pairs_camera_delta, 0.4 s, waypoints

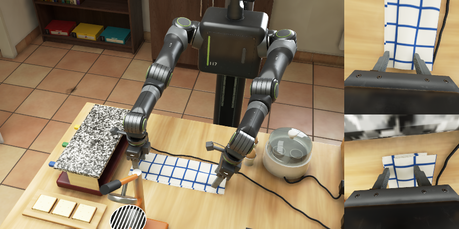R -122 184 1445, 2 74 67, 26 -65 71, 58. L 160 229 1386, -31 65 69, 26 -64 72, 58. Camera 2025, -1 -75 -66

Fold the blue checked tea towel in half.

R: position x=+1 y=+0 z=+9 rotation rx=+1.2 ry=+0.0 rz=+0.0 | L: position x=+1 y=+1 z=+9 rotation rx=+0.7 ry=+0.3 rz=+0.5
